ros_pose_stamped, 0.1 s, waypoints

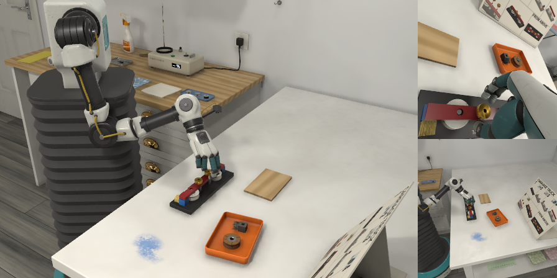R 417 -338 63, 0 0 -100, 48 -88 0, 38, tips 15 20 124, 24 73 126, 7 74 126, -10 40 66, -22 39 59. Base. Camera 364 -1542 825, 4 88 -47, 100 -4 1
pose: {position: {x: 0.4173, y: -0.3376, z: 0.0634}, orientation: {x: -0.968, y: -0.250, z: 0.001, w: 0.002}}
gripper: {position: 0.0384}
thumb: {thumb_x: 0.0152, thumb_y: 0.0202, thumb_z: 0.1243}
index: {index_x: 0.0236, index_y: 0.0731, index_z: 0.1257}
middle: {middle_x: 0.0065, middle_y: 0.0740, middle_z: 0.1256}
ring: {ring_x: -0.0101, ring_y: 0.0399, ring_z: 0.0656}
little: {little_x: -0.0217, little_y: 0.0395, little_z: 0.0592}
base: {forward: 0.0000, left: 0.0000, turn_left: 0.000}

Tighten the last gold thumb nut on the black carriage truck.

pose: {position: {x: 0.4178, y: -0.3380, z: 0.0628}, orientation: {x: -0.888, y: -0.460, z: 0.001, w: 0.002}}
gripper: {position: 0.0392}
thumb: {thumb_x: 0.0152, thumb_y: 0.0188, thumb_z: 0.1240}
index: {index_x: 0.0236, index_y: 0.0731, index_z: 0.1258}
middle: {middle_x: 0.0065, middle_y: 0.0739, middle_z: 0.1256}
ring: {ring_x: -0.0101, ring_y: 0.0399, ring_z: 0.0658}
little: {little_x: -0.0212, little_y: 0.0393, little_z: 0.0593}
base: {forward: 0.0000, left: -0.0001, turn_left: 0.000}
